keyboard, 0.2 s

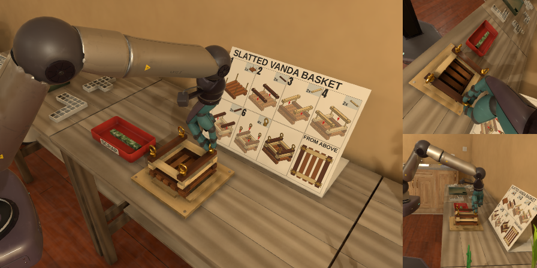R 18 557 677, 38 89 -26, -67 46 59, 5, tips 15 35 123, 25 52 126, 6 56 125, -10 43 57, -22 41 52. Base. Camera 672, 0 61 79, 100 1 0

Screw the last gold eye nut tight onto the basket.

> d1 f1 w1 e25 x5
